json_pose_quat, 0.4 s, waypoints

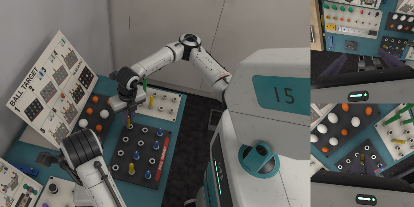R 402 -337 966, 0 -1 -100, -88 -48 0, 15. L 470 59 1216, 0 0 -100, 0 -100 0, 128. Camera 374 313 1949, -7 -60 -80, -100 4 6
{"right": {"position": [0.402, -0.337, 0.966], "rotation": [0.002, 0.861, -0.508, 0.003], "gripper": 0.015}, "left": {"position": [0.470, 0.059, 1.216], "rotation": [0.000, -1.000, -0.001, 0.000], "gripper": 0.128}}

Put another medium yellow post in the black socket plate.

{"right": {"position": [0.427, -0.256, 0.956], "rotation": [-0.002, 0.861, -0.508, 0.003], "gripper": 0.000}}
